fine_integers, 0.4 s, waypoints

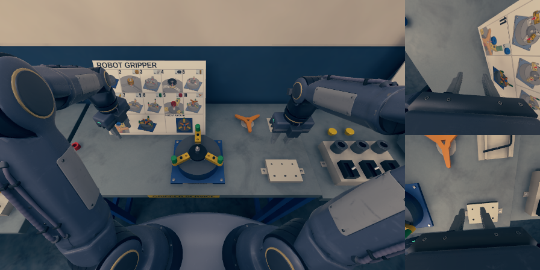R 395 -272 123, 0 0 -100, -1 -100 0, 35. L 452 299 107, 0 0 -100, 92 -40 0, 46. Base. Head 0 54. Camera 45 0 645, 58 0 -81, 0 -100 0
39491,-27247,12272,-31391,126,-31,3549,45190,29900,10677,-26257,-17208,48,4595,0,0,0,-23,9504

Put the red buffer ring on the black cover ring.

39489,-27250,12265,-31393,128,-26,3549,44408,45287,8763,-26927,-16171,23,4595,-4,0,2,-28,9499
